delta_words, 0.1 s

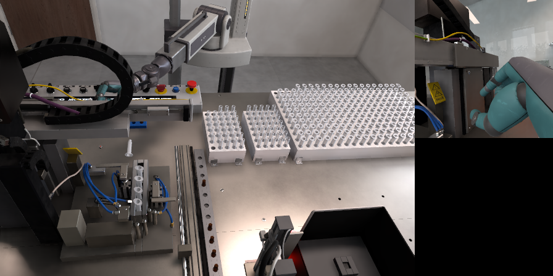R -289 663 794, -23 44 -87, -79 -61 -10, 11, tips 15 27 122, 15 69 123, 6 36 87, -9 32 78, -18 32 71. Camera 822, 6 70 71, 100 -8 0

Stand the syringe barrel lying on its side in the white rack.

R left 18 down 12 near 7 tipaway 4 cw 9 tipright 2 open 1t500500500i500500500m500500500r500500500l501500500
